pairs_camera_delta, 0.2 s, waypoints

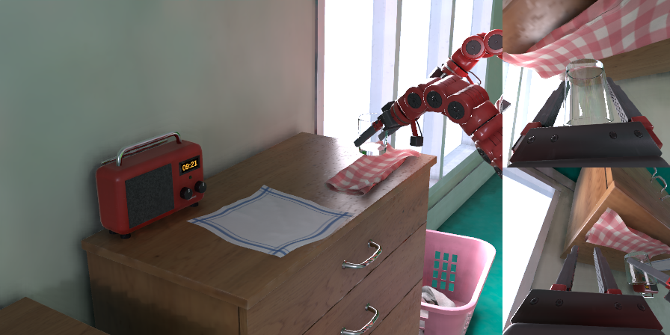R 460 -152 1910, -58 72 38, -19 34 -92, 30. L 312 -74 1782, -39 40 83, -84 21 -50, 74. Camera 1504, -3 -94 -35

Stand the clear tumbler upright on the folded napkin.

R: position x=+0 y=+0 z=+0 | L: position x=+3 y=+30 z=+13 rotation rx=-0.1 ry=+0.1 rz=-0.1 grip=-6
